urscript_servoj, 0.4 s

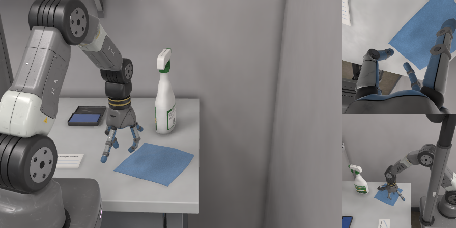R joints -73 33 103 0 43 97, 136 374 81, 0 0 -100, 91 -40 0, 34, tips 0 -24 123, 93 0 111, 0 23 123, -93 0 111. Torso joints 305. Camera 348 -607 675, -7 89 -45, 100 7 -2
servoj([-1.2694, 0.5847, 1.8063, 0.0010, 0.7468, 1.6848])
rq_move(187)
set_thumb([0.000, -0.024, 0.123])
set_index([0.093, 0.000, 0.111])
set_middle([0.000, 0.023, 0.123])
set_ring([-0.093, 0.000, 0.111])
set_torso([0.305])

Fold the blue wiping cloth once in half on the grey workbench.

servoj([-1.3052, 0.7452, 1.7713, 0.0006, 0.6258, 1.7217])
set_index([0.097, 0.000, 0.108])
set_ring([-0.097, 0.000, 0.108])
